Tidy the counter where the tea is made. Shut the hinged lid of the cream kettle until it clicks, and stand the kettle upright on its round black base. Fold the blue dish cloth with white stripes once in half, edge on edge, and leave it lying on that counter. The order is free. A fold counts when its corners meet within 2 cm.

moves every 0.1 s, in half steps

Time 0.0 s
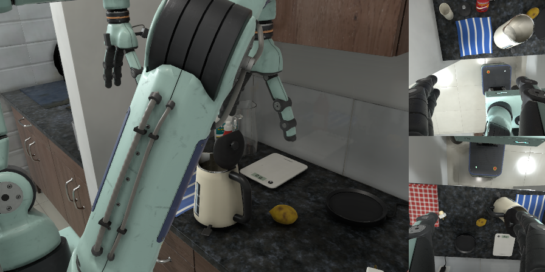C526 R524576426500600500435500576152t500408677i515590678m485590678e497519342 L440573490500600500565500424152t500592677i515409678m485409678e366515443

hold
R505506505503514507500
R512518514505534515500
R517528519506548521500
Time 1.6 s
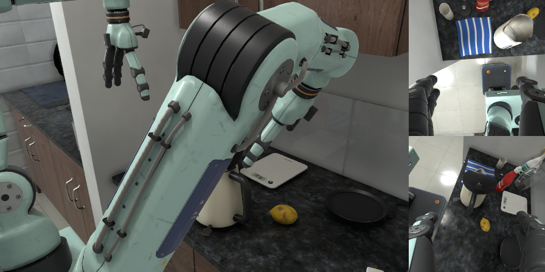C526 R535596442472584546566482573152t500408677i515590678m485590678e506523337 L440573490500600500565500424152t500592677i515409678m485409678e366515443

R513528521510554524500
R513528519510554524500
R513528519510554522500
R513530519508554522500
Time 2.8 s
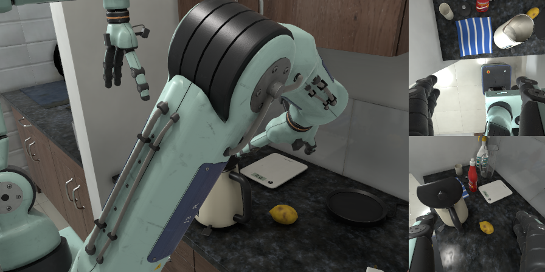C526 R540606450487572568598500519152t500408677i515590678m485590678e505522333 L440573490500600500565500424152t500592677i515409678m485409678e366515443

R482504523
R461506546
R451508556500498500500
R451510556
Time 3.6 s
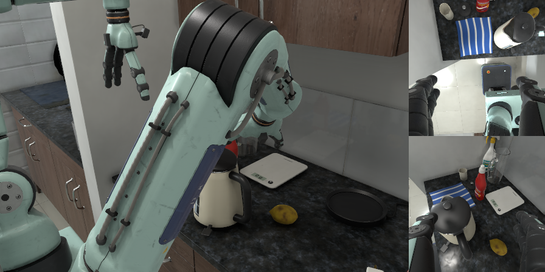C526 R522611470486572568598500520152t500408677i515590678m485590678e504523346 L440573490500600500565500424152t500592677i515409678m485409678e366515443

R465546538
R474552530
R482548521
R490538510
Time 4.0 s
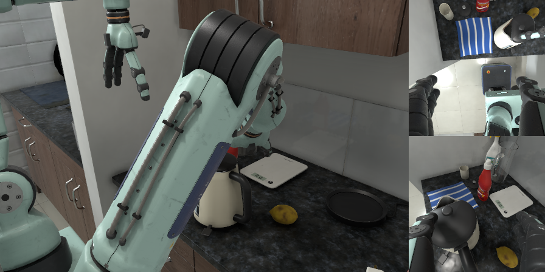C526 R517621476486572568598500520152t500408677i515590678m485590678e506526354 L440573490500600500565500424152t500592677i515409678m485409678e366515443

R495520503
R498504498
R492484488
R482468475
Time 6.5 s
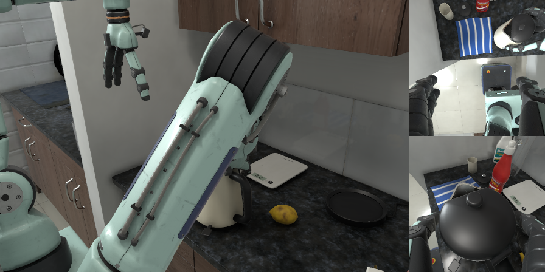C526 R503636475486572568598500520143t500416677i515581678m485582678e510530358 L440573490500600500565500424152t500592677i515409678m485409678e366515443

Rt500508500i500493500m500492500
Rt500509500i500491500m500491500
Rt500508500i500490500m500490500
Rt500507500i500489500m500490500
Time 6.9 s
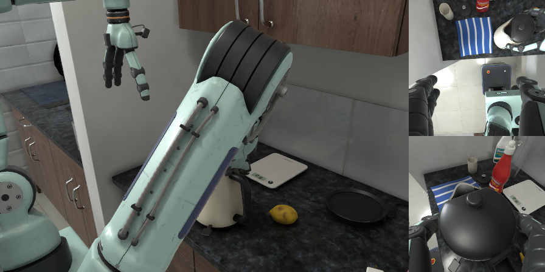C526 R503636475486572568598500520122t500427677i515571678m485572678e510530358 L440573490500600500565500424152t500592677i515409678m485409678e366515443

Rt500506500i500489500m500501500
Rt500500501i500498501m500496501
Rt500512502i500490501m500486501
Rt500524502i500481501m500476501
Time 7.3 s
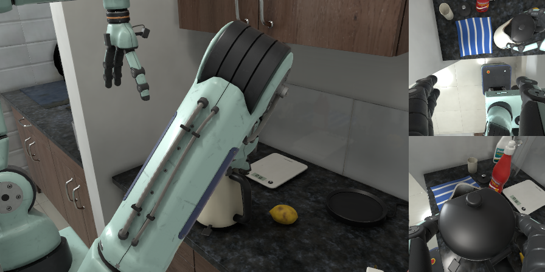C526 R503636475486572568598500520118t500428678i515567679m485570678e511530358 L440573490500600500565500424152t500592677i515409678m485409678e366515443

Rt500528501i500478500m500475501
Rt500531499i500475499m500472500
Rt500531499m500472500
R500480500
R500444500
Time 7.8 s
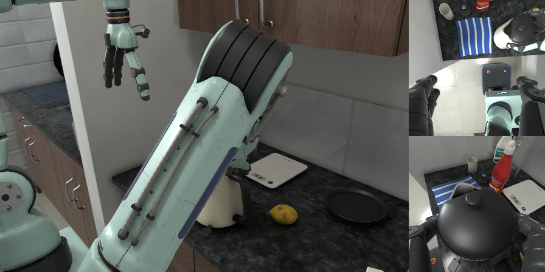C526 R503636474486572568598501520115t500429677i515565678m485569678e510530358 L440573490500600500565500424152t500592677i515409678m485409678e366515443

R504412501
R513402496
R531420497500506498500
R553444499498518498500
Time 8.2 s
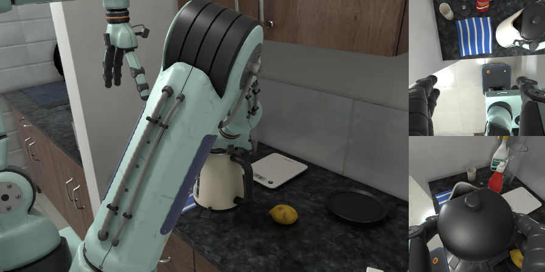C526 R506619474487572569598500518115t500429677i515565678m485568678e500522352 L440573490500600500565500424152t500592677i515409678m485409678e366515443

R573468499498526500500
R590482498500530500500
R602492498500532498500
R604496498500532498500
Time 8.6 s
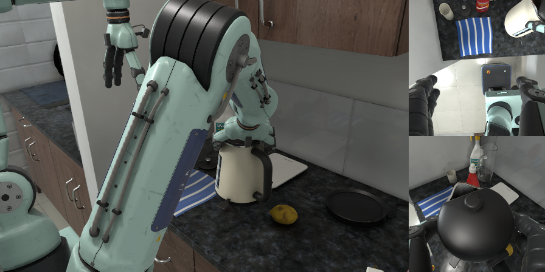C526 R524615474501572569600501498115t500429677i515565678m485568678e497521353 L440573490500600500565500424152t500592677i515409678m485409678e366515443

R602496498500532498500
R604494498500534498500
R604494498498534498500
R604496498498532498500
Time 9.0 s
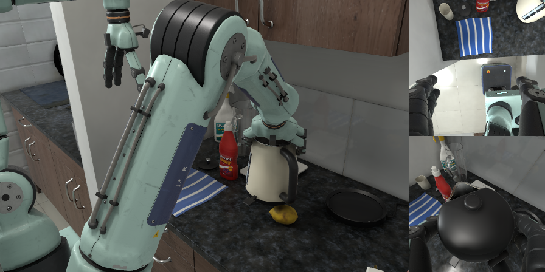C526 R547615474517572567597501474115t500429677i515565678m485568678e496523359 L440573490500600500565500424152t500592677i515409678m485409678e366515443

R604496500498532498500
R604496500500534498500
R604496500500534498500
R602496500498532498500
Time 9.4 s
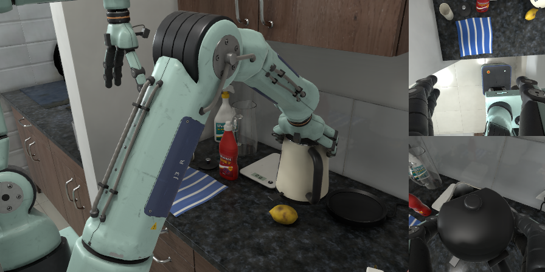C526 R569615474532572561588501452115t500429677i515565678m485568678e495527370 L440573490500600500565500424152t500592677i515409678m485409678e366515443

R600498497498532498500
R594502498499530496500
R586510499501522496500
R579518500500510498500
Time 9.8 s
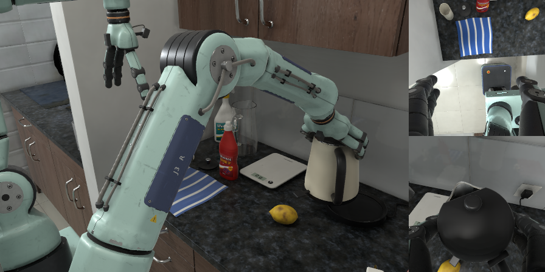C526 R589616474544572553577501436115t500429677i515565678m485568678e497535382 L440573490500600500565500424152t500592677i515409678m485409678e366515443

R574524497
R568530496
R553528497
R539524497
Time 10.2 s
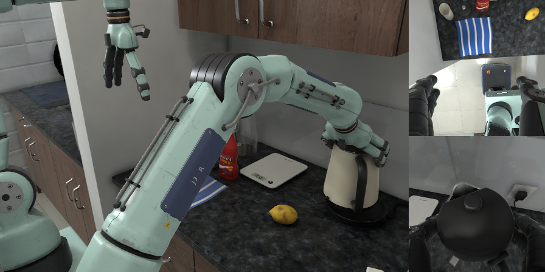C526 R604623474545572553576500435115t500429677i515565678m485568678e507544385 L441573490500600500565500424152t500592677i515409678m485409678e366515443

R521514498
R509504497
hold
hold
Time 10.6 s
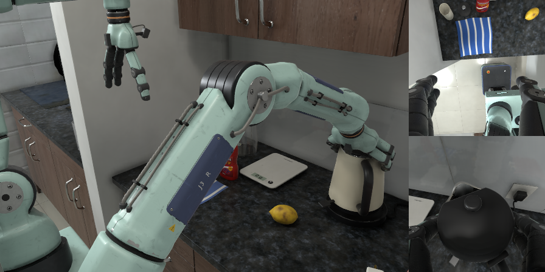C526 R607626474545572553576500435115t500429677i515565678m485568678e510546385 L440573490500600500565500424152t500592677i515409678m485409678e366515443

hold
hold
hold
R496494497
R497494495498500500500
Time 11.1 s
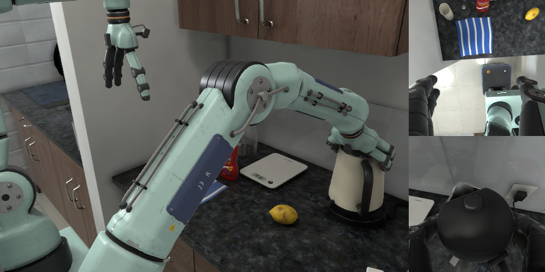C526 R607626474545572553576500435115t500429677i515565678m485568678e510546385 L440573490500600500565500424152t500592677i515409678m485409678e366515443

hold
hold
R498494500
hold
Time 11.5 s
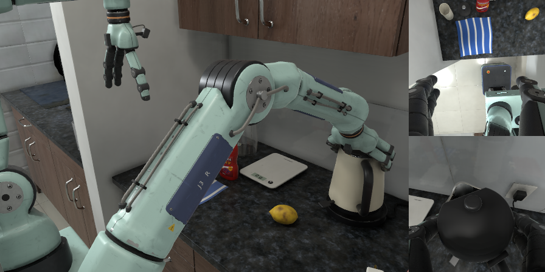C526 R607626474545572553576500435115t500429677i515565678m485568678e510546385 L440573490500600500565500424152t500592677i515409678m485409678e366515443

hold
R502500500
R508506501
R508512501
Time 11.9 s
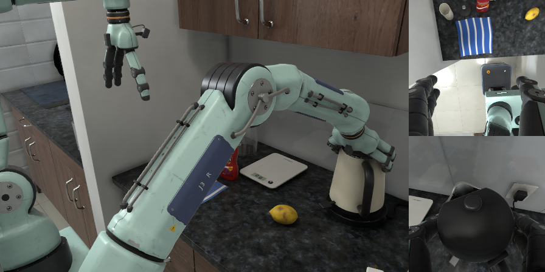C526 R608627474545572553576500435115t500429677i515565678m485568678e511547386 L440573490500600500565500424152t500592677i515409678m485409678e366515443

R504512501
R501510504498500502500
R503506509495500503500
R506506513493500503500
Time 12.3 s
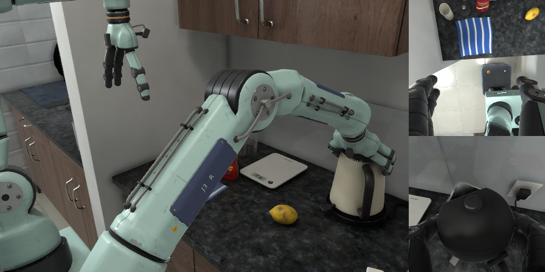C526 R609631476544574551576500435115t500429677i515565678m485568678e512551388 L440573490500600500565500424152t500592677i515409678m485409678e366515443

R506504513491500505500
R501500508
R498498502
hold
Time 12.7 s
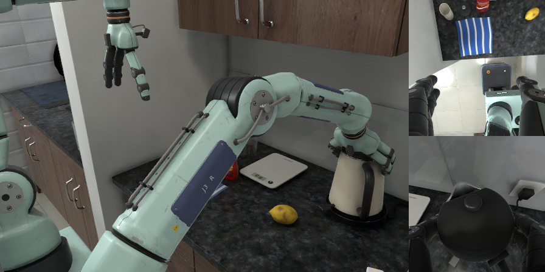C526 R610631478542576549576499435115t500429677i515565678m485568678e512555391 L440573490500600500565500424152t500592677i515409678m485409678e366515443

hold
hold
R500500500t500516501i500488501m500487501
Rt500499500i500500501m500500501
Ri500501500m500501500
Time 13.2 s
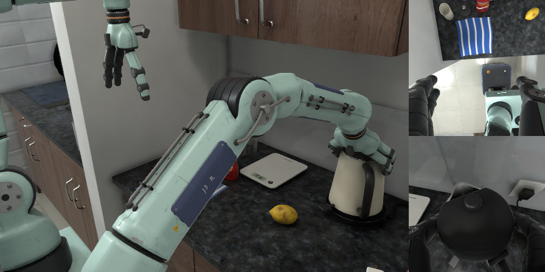C526 R610631478543576549576499435118t500427677i515566679m485569679e512555391 L440573490500600500565500424152t500592677i515409678m485409678e366515443

hold
Rt500500501i500500499m500501500
Rt500499500i500501500
Rt500496500i500505500m500505500
Rt500493499i500511500m500508500
Rt500492499i500512500m500510500
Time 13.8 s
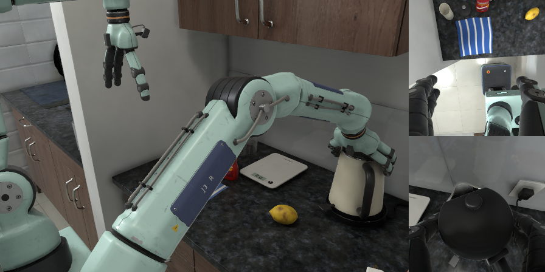C526 R610631478543576549576499435128t500423677i515572678m485575679e512555391 L440573490500600500565500424152t500592677i515409678m485409678e366515443

Rt500493500i500511500m500509500
Rt500496500i500506500
Rm500501500
hold
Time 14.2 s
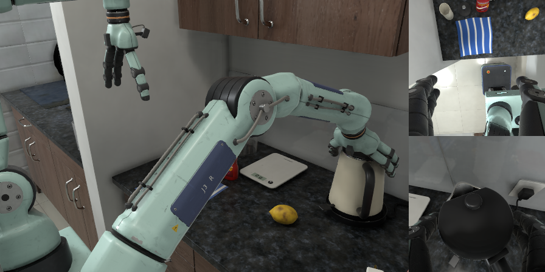C526 R610631478543576549576499435145t500416677i515583678m485583679e512555391 L440573490500600500565500424152t500592677i515409678m485409678e366515443

hold
R490486488502500498500 L503512509500508500500t500496500i500504500m500504500
R471460467507500495500 L508532524500522500500t500493500i500507500m500507500
R456438450509500494500 L510548534500534498500t500491500i500509500m500509500
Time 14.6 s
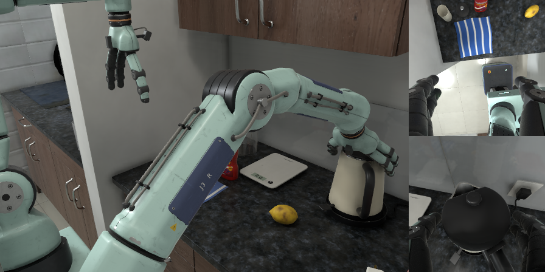C526 R607628475544574550576499435144t500416677i515583678m485582679e510549388 L441576492500600500560500420151t500588677i515414678m485414678e367515444

R451434445509500494500 L512554537500538498500t500490500i500510500m500510500
R448442452507498495500t500505500i500497500m500498500 L513554539500538498500t500491500i500510500m500510500
R440456461501494496500t500508500i500493500m500494500 L515554539500538498500t500492500i500510500m500510500
R425478479494484497500t500510500i500490500m500491500 L513554539502538498500t500494500i500510500m500510500
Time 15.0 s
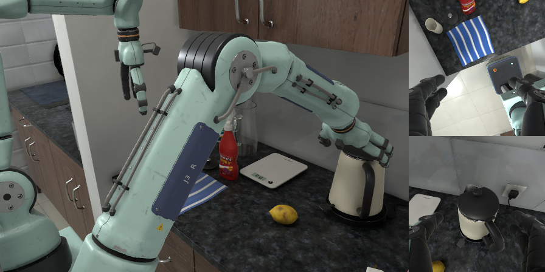C526 R596616465546569555577499436136t500421677i515579678m485580679e502532373 L444588500501600499535499406127t500576677i515427678m485427678e372516448

R406502502486474500500t500509500i500490500m500490500 L511554539502538498500t500494500i500511500m500511500
R396520516478466500500t500507500i500490500m500490499 L513554539500538498500t500494500i500511500m500511500
R388528523476464500500t500505500i500489500m500490500 L513554539500536498500t500493500i500511500m500511500
R388530525476464500500t500505500i500489500m500490500 L511554541500536498500t500492500i500511500m500511500
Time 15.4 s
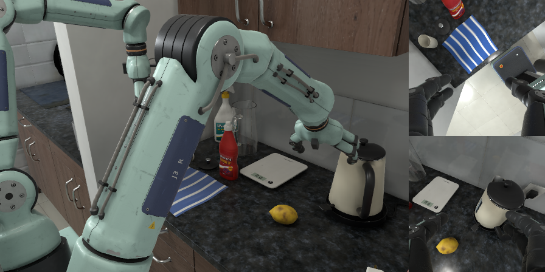C526 R575618466535576555589491455113t500430677i515566678m485567678e495527370 L447600509501600499508499400106t500568677i515440678m485440678e378518453

R386528525478464500500t500506500i500489500m500489500 L511552539501538496500t500492500i500511500m500511500
R388528523477464502500t500507500i500489500m500489500 L513552539503538496500t500492500i500511500m500511500
R388528523475464502500t500508500i500488500m500489500 L513554539502536498500t500491500i500511500m500511500
R388530523476464500500t500508500i500488500m500489500 L513554539502536498500t500491500i500512500m500512500
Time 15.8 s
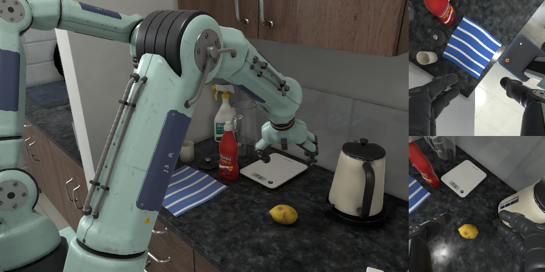C526 R550624471522584549597485482092t500438677i515552678m485554678e488526373 L450611517502600499481499402082t500558677i515453678m485453678e384520460

R388528523478464500500t500508500i500488500m500489500 L513554539500538498500t500491500i500512500m500512500
R388528523478464500500t500508500i500489500m500489500 L513552539500538498500t500491500i500512500m500512500
R388528523478464500500t500508500i500489500m500489500 L514552537500538498500t500490500i500505500m500505500
R392530526478466500500t500509500i500495500m500488500 L514554537502536498500t500489500i500504500m500504500
